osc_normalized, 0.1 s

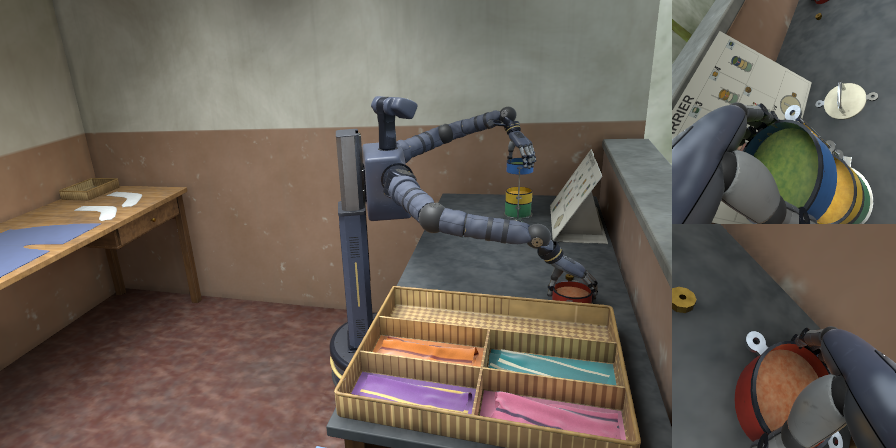R 534 -667 808, 0 -1 -100, 99 -14 0, 96, tips 16 -9 123, 21 109 121, 3 110 124, -13 108 121, -29 106 101. L 610 118 1014, -3 -4 -100, -34 94 -2, 96, tips 15 9 123, 21 -107 122, 4 -108 125, -13 -106 122, -28 -103 103. Base. Camera -106 -2141 1630, -4 94 -34, 100 1 -8

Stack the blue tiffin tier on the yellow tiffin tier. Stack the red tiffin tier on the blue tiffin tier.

[0.000, 0.000, 0.000, 0.000, 0.000, 0.000, -0.85, 0.000, 0.000, 0.000, 0.000, 0.000, 0.000, 0.000, 0.000, 0.000, 0.000, 0.000, 0.000, 0.000, 0.000, 0.000, -0.002, -0.001, -0.010, 0.000, 0.000, 0.000, -0.80, 0.000, 0.000, 0.000, 0.000, 0.000, 0.000, 0.000, 0.000, 0.000, 0.000, 0.000, 0.000, 0.000, 0.000, 0.000, 0.000, 0.000, 0.000]
